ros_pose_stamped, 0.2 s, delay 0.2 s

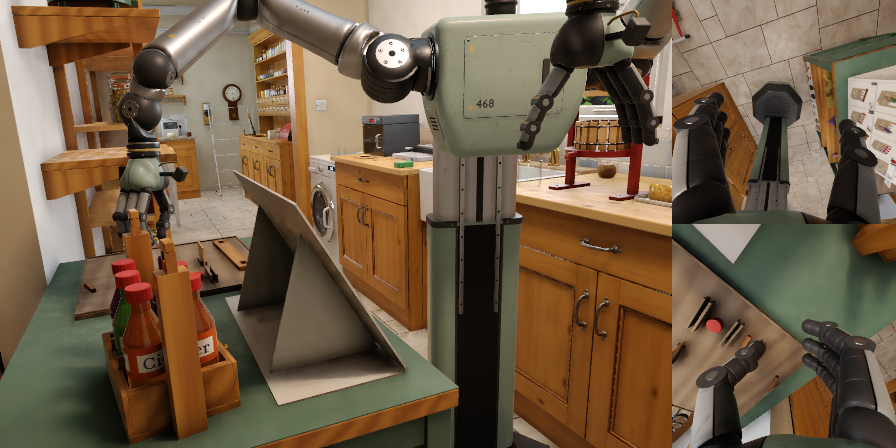R 195 -723 1004, 8 -2 -100, 93 -35 9, 43, tips 0 -31 145, 23 29 147, 0 29 147, -23 29 147. L 484 -42 1175, 0 0 -100, 0 -100 0, 126, tips 0 76 145, 23 -74 147, 0 -74 147, -23 -74 147. Base. Camera 1130 -383 1227, -97 2 -23, 3 100 -5
right_pose: {position: {x: 0.1946, y: -0.7228, z: 1.0040}, orientation: {x: 0.820, y: 0.570, z: 0.028, w: 0.033}}
right_gripper: {position: 0.0425}
right_thumb: {thumb_x: 0.0000, thumb_y: -0.0311, thumb_z: 0.1449}
right_index: {index_x: 0.0230, index_y: 0.0287, index_z: 0.1466}
right_middle: {middle_x: 0.0000, middle_y: 0.0291, middle_z: 0.1466}
right_ring: {ring_x: -0.0230, ring_y: 0.0288, ring_z: 0.1465}
left_pose: {position: {x: 0.4836, y: -0.0417, z: 1.1754}, orientation: {x: -1.000, y: 0.000, z: 0.001, w: 0.001}}
left_gripper: {position: 0.1261}
left_thumb: {thumb_x: 0.0000, thumb_y: 0.0757, thumb_z: 0.1449}
left_index: {index_x: 0.0230, index_y: -0.0741, index_z: 0.1465}
left_middle: {middle_x: 0.0000, middle_y: -0.0741, middle_z: 0.1465}
left_ring: {ring_x: -0.0230, ring_y: -0.0741, ring_z: 0.1465}
base: {forward: 0.0000, left: 0.0000, turn_left: 0.000}

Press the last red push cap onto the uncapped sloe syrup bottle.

right_pose: {position: {x: 0.1160, y: -0.6982, z: 0.9642}, orientation: {x: 0.657, y: 0.754, z: 0.014, w: 0.013}}
right_gripper: {position: 0.0420}
right_thumb: {thumb_x: 0.0000, thumb_y: -0.0319, thumb_z: 0.1451}
right_index: {index_x: 0.0230, index_y: 0.0296, index_z: 0.1469}
right_middle: {middle_x: 0.0000, middle_y: 0.0284, middle_z: 0.1470}
right_ring: {ring_x: -0.0230, ring_y: 0.0283, ring_z: 0.1469}
left_pose: {position: {x: 0.4832, y: -0.0419, z: 1.1757}, orientation: {x: -1.000, y: 0.000, z: 0.000, w: 0.001}}
base: {forward: -0.0002, left: -0.0001, turn_left: 0.000}
